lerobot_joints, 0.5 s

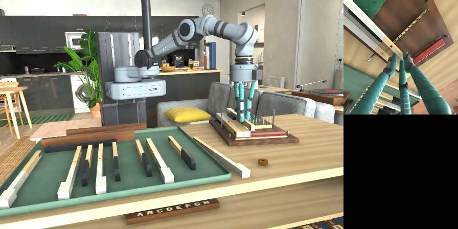R joints -27 2 59 50 -24 84 22, 649 283 77, 0 0 -100, 36 93 0, 20. Torso joints 721. Base. Camera 1402 -346 303, -89 40 -21, 41 91 -4
{"j1.pos": -26.9, "j2.pos": 1.7, "j3.pos": 59.2, "j4.pos": 49.7, "j5.pos": -24.3, "j6.pos": 84.5, "j7.pos": 22.0, "grip.pos": 16, "t1.pos": 721.2, "forward.pos": 0.0, "left.pos": 0.0, "turn_left.pos": 0.0}

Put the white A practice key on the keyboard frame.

{"j1.pos": -28.1, "j2.pos": 2.4, "j3.pos": 56.6, "j4.pos": 56.8, "j5.pos": -23.0, "j6.pos": 76.7, "j7.pos": 25.9, "grip.pos": 8, "t1.pos": 721.2, "forward.pos": 0.0, "left.pos": 0.0, "turn_left.pos": 0.0}
